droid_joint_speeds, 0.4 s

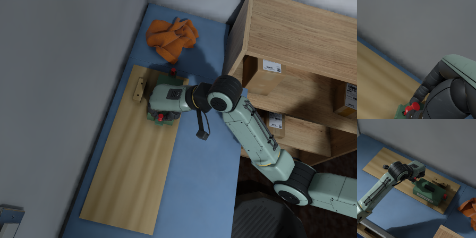R joints -13 32 92 10 -84 -17, 731 207 958, 9 0 -100, 85 52 8, 0, tips 18 41 148, 22 67 150, 8 54 76, -13 51 67. Torso joints 626. Camera 518 455 1684, 21 -36 -91, -65 -74 14

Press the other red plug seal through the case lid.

[0.00, 0.00, -0.01, 0.00, 0.01, 0.00, 1.00, 0.003, 0.002, -0.002, 0.000, 0.000, 0.000, 0.000, 0.000, 0.000, 0.000, 0.000, 0.000, 0.000]
